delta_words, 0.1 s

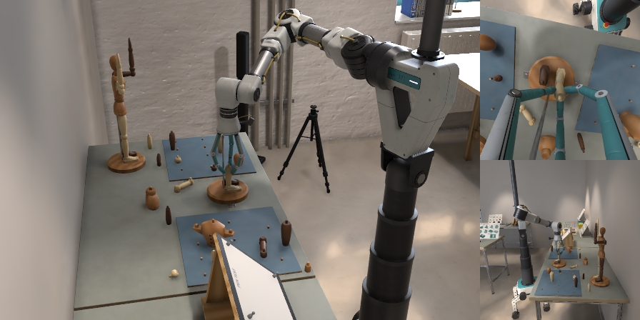R -44 945 1711, -1 100 -3, -15 -3 -99, 18, tips 0 -15 199, 13 8 199, -14 9 199. Base. Camera 1050, 0 47 88, 100 0 0

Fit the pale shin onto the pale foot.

R right 1 down 7 tipaway 0 close 14t500514496i479488491m520488492 B500500500
